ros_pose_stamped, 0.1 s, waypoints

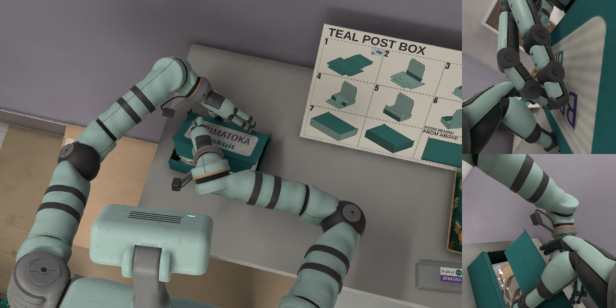R 550 45 85, 28 12 -95, 87 37 31, 81, tips 12 -13 102, 18 92 103, 4 92 104. L 636 -18 58, 8 -38 -92, 26 90 -35, 75, tips 13 4 104, 18 -83 105, 3 -83 106. Base. Camera -71 -190 1413, 42 11 -90, 24 -97 0
right_pose: {position: {x: 0.5497, y: 0.0450, z: 0.0850}, orientation: {x: 0.544, y: 0.824, z: 0.131, w: 0.086}}
right_gripper: {position: 0.0806}
right_thumb: {thumb_x: 0.0121, thumb_y: -0.0127, thumb_z: 0.1020}
right_index: {index_x: 0.0178, index_y: 0.0918, index_z: 0.1032}
right_middle: {middle_x: 0.0035, middle_y: 0.0921, middle_z: 0.1042}
left_pose: {position: {x: 0.6359, y: -0.0184, z: 0.0582}, orientation: {x: 0.120, y: 0.973, z: -0.188, w: 0.064}}
left_gripper: {position: 0.0748}
left_thumb: {thumb_x: 0.0134, thumb_y: 0.0041, thumb_z: 0.1044}
left_index: {index_x: 0.0179, index_y: -0.0832, index_z: 0.1049}
left_middle: {middle_x: 0.0032, middle_y: -0.0833, middle_z: 0.1057}
base: {forward: 0.0000, left: 0.0000, turn_left: 0.000}

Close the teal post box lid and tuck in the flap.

right_pose: {position: {x: 0.5496, y: 0.0450, z: 0.0848}, orientation: {x: 0.544, y: 0.824, z: 0.132, w: 0.086}}
right_thumb: {thumb_x: 0.0110, thumb_y: -0.0119, thumb_z: 0.1021}
right_index: {index_x: 0.0179, index_y: 0.0920, index_z: 0.1026}
right_middle: {middle_x: 0.0036, middle_y: 0.0923, middle_z: 0.1041}
left_pose: {position: {x: 0.6361, y: -0.0183, z: 0.0583}, orientation: {x: 0.119, y: 0.973, z: -0.188, w: 0.065}}
left_gripper: {position: 0.0746}
left_thumb: {thumb_x: 0.0152, thumb_y: 0.0038, thumb_z: 0.1045}
left_index: {index_x: 0.0179, index_y: -0.0833, index_z: 0.1049}
left_middle: {middle_x: 0.0033, middle_y: -0.0836, middle_z: 0.1055}
base: {forward: 0.0000, left: 0.0001, turn_left: 0.000}
